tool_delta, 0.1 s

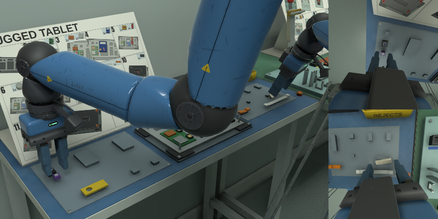R 359 450 1040, -30 92 26, 66 0 75, 63. L -225 445 623, 0 100 0, 78 0 63, 25. Base. Camera 487, 0 45 89, 100 0 0

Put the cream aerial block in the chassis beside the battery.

R499500503 B500500500
